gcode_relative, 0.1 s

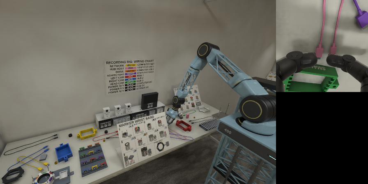R 88 -590 844, 18 -11 -98, 95 28 14, 15, tips 0 -20 158, 30 124 157, 0 18 160, -30 125 157. Base. Camera 896 220 1636, -44 -81 -39, -88 46 5

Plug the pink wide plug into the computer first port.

G91 G1 X0.0 Y0.4 Z-8.4 A0.0 B0.0 C0.0 S15.1
